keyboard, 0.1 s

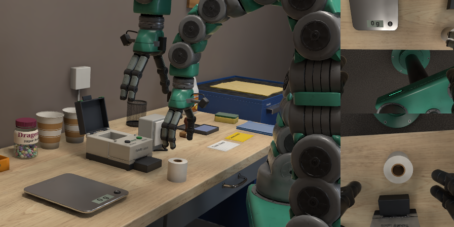R 50 368 1349, 1 100 0, -54 0 -84, 92, tips 0 -57 146, 12 52 147, -12 52 147. L -41 205 1166, 0 100 0, 57 0 82, 126, tips 0 75 145, 12 -74 147, -12 -74 147. Camera 488, 1 21 98, 100 -7 0

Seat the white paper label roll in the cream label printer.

R> a1 f6 s1 x5 thumb 0 2 0
